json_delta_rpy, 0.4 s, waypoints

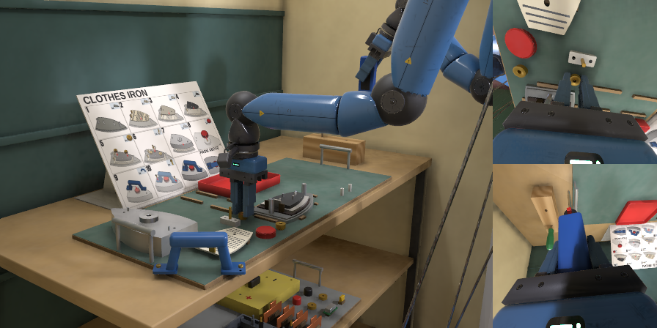R 463 -280 289, 50 8 -86, -17 99 0, 46. L 485 274 34, 0 0 -100, 100 0 0, 19. Base. Camera -165 1154 427, 57 -78 -26, -81 -59 1

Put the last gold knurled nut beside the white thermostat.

{"right": {"position": {"x": -0.3, "y": 0.1, "z": 0.9}, "grip": 0.38}, "left": {"position": {"x": 0.2, "y": -0.1, "z": 0.4}, "rotation": {"roll": 0.0, "pitch": 0.0, "yaw": -0.2}, "grip": 0.36}}
